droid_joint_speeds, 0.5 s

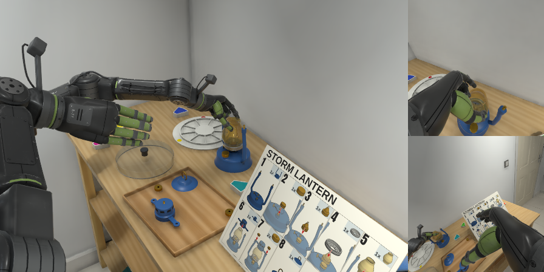R joints 118 34 -61 127 -105 93 -43, 378 -6 452, 34 73 -60, 91 -41 2, 96, tips 15 -12 123, 21 106 124, 4 106 125, -13 107 122, -28 104 102. L joints 82 58 -81 75 45 -53 110, 682 451 159, 60 -27 -75, -42 -91 0, 42, tips 15 -8 124, 15 -86 125, 6 -43 73, -10 -41 64, -21 -39 57. Torso joints 362. Base. Camera 476 -766 870, 8 85 -53, 99 -10 -2

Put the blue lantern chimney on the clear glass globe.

[0.00, 0.00, 0.00, 0.00, 0.00, 0.00, 0.00, 0.00, 0.000, 0.000, 0.000, 0.000, 0.000, 0.000, 0.000, 0.000, 0.000, 0.000, 0.000, 0.000, 0.000, 0.000, 0.000, 0.09, 0.09, 0.06, 0.20, 0.04, -0.19, -0.02, 0.56, 0.000, 0.000, 0.000, 0.000, 0.000, 0.000, 0.000, 0.000, 0.000, 0.000, 0.000, 0.004, -0.001, 0.002, 0.002, 0.000, 0.000, 0.000, 0.000]
